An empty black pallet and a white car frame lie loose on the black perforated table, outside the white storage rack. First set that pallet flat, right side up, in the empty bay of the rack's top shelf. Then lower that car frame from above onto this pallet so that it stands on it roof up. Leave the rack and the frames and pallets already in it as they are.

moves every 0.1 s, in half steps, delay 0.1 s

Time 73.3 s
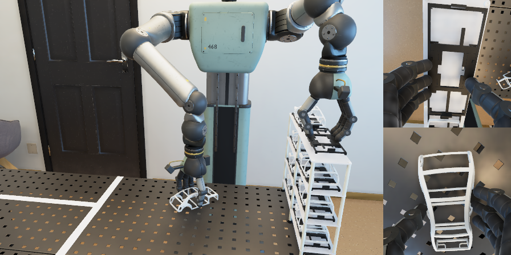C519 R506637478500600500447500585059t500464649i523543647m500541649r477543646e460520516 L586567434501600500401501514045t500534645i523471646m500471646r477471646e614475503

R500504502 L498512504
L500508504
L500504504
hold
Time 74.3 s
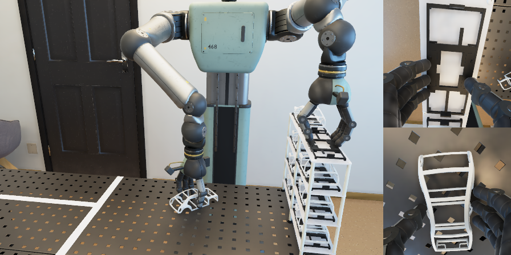C519 R506638478500600500447500585061t500463649i523543647m500542649r477543646e460521516 L586569434501600500401501515059t500538645i523462648m500462648r477462648e614476503

R500496502t500498500i500503500r500502500 L498490504
R500486502t500495499i500506500m500505500r500506500 L496482504t500506499m500495499r500495499
R498472504t500494498i500508500m500509499r500508500e500482496 L490472506i500498500
R492456504t500490497i500510500m500512498r500511500e490468498 L475460515
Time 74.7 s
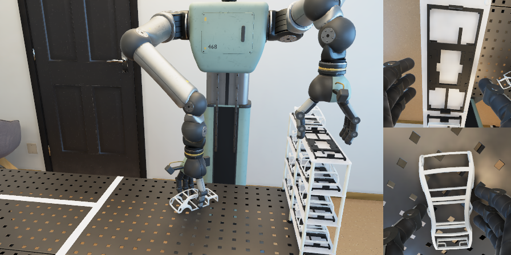C519 R507636478500600500447500585067t500460648i523547647m500545649r477546646e459518516 L585567434501600500401501515089t500554645i523448646m500448646r477448646e613474504

R484444507t500488497i500511500m500513498r500511500e478462503 L457454522
R467434514t500487498i500512500m500513498r500512500e460454510 L434460533500506498500
R449430520t500487499i500512500m500513499r500512500 L414470542500514498500
R431438525t500488499i500511500m500513499r500511500 L404486547500520500500
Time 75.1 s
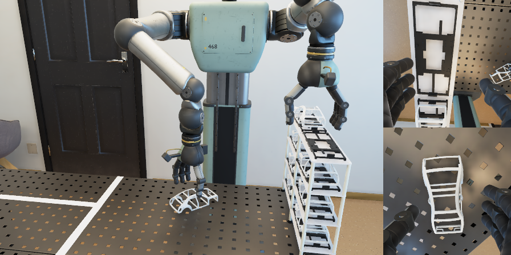C519 R501623480499600499447500585093t500448646i523560647m500560647r477560647e450508518 L574558439501600500402501518089t500554645i523447647m500448647r477448646e608469506

R419446528t500487500i500511500m500512500r500511500 L402496547500522500500
R413458530t500487500r500508500 L402510549500522500500
R409466532i500505500m500504500r500505500 L404520549500524502500
R408474535t500489500 L408532546502524502500
